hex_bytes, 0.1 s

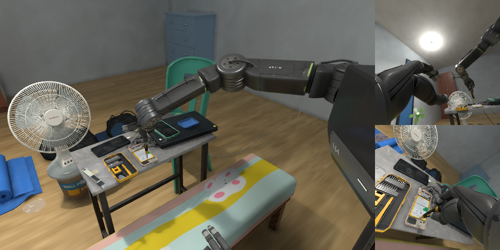R -166 496 737, 2 100 6, -35 -5 93, 6, tips 13 30 104, 19 48 105, 5 49 105, -8 36 46, -19 35 42. L 58 492 327, -43 19 88, 43 90 2, 41, tips 12 -13 105, 20 -66 106, 5 -66 105, -8 -34 55, -18 -33 50. Camera 602, 0 50 87, 100 0 0

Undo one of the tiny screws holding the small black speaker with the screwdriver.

7FC7FF808800800800FFF8008008008008008008008008008008008008008008008008008008008008007E8800800800800800800800800800800800800800800800
